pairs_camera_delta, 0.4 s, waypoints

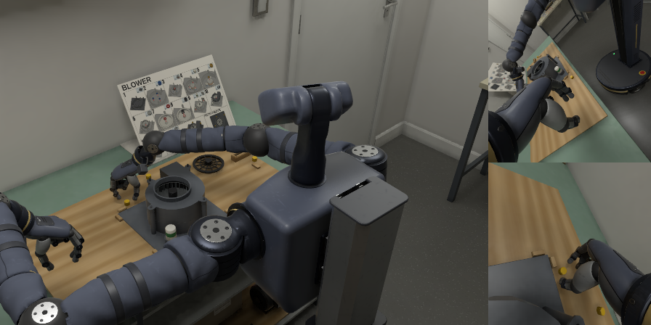R -371 106 1604, -2 82 57, -100 -4 3, 21, tips 15 21 125, 15 71 126, 6 43 74, -10 40 66, -21 39 60. L -420 226 1178, -2 82 57, -81 32 -50, 40, tips 15 -19 124, 24 -74 125, 6 -75 125, -10 -41 66, -22 -39 60. Base. Camera 1050, 2 -82 -57

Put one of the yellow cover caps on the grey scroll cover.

R: position x=+0 y=+14 z=+10 rotation rx=+0.3 ry=-0.3 rz=-0.2 grip=-21 thumb thumb_x=+1 thumb_y=+21 thumb_z=-5 index index_x=+3 index_y=-20 index_z=-5 middle middle_x=+0 middle_y=+0 middle_z=-3 ring ring_x=+0 ring_y=+0 ring_z=-3 little little_x=+0 little_y=+0 little_z=-2 | L: position x=+0 y=+0 z=+0 rotation rx=-0.2 ry=+0.0 rz=+0.2 grip=-1 thumb thumb_x=+0 thumb_y=+0 thumb_z=+0 index index_x=+1 index_y=+0 index_z=+0 middle middle_x=-1 middle_y=+0 middle_z=+0 ring ring_x=+0 ring_y=+0 ring_z=-1 little little_x=+0 little_y=+0 little_z=+0 | base forward=+0 left=+0 turn_left=+0.0
